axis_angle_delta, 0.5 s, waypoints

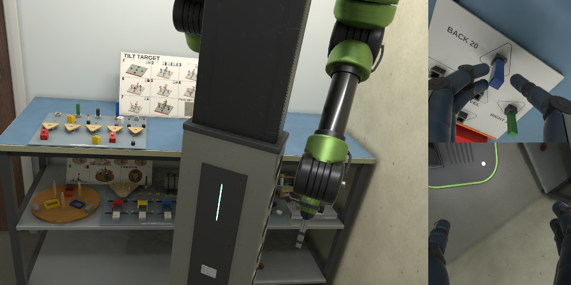R 129 -221 758, 21 0 -98, 98 0 21, 126, tips 0 -75 146, 12 74 147, -12 74 147. L 750 218 943, -3 3 -100, 82 -57 -4, 26, tips 0 22 145, 12 -21 146, -12 -21 146. Base. Camera -948 -214 1509, 86 28 -42, 36 -93 12

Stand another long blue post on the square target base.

right position: 0.0 0.0 0.0; index: 0.0 0.0 0.0; middle: 0.0 0.0 0.0
left position: -3.2 3.9 4.8; rotation: -0.15 -0.31 0.94 2.3; gripper: 2.7; thumb: 0.0 0.0 0.0; index: 0.0 -0.1 0.0; middle: 0.0 0.0 0.0
base: 0.0 0.0 0.0
